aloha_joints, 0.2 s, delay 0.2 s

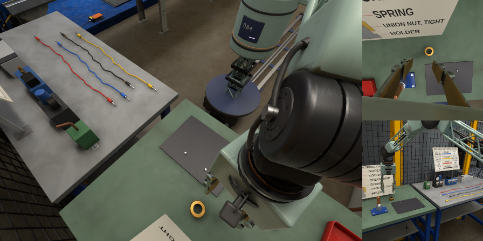R joints -22 59 66 -3 50 -144, 982 368 120, 9 -1 -100, -21 -98 -1, 72. Torso joints 222. Camera 1090 322 588, -40 -34 -85, -66 75 0
[-0.382, 1.032, 1.148, -0.053, 0.878, -2.515, 0.41, 0.222]

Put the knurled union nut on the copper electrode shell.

[-0.330, 1.161, 0.939, -0.009, 1.031, -2.485, 0.41, 0.222]
